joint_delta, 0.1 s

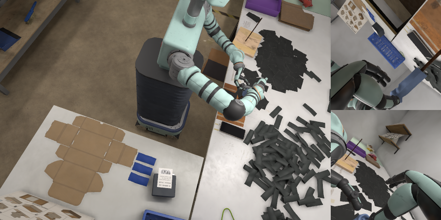R joints 95 55 -104 102 31 3 70, 515 -17 980, 9 43 -90, 48 77 41, 81, tips 15 -9 104, 18 88 105, 3 89 106. L joints 28 28 -39 112 -122 32 58, 461 -39 956, 85 -51 -14, 52 85 3, 31, tips 13 -18 105, 18 -61 105, 3 -61 105. Torso joints 264. Base. Camera 89 -830 1992, -4 42 -91, 95 29 10

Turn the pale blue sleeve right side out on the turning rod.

R496499501498498502498500t496495498i500501500m500499500 L486517479494541463470501t500500500i500500500m500500500 B500500500
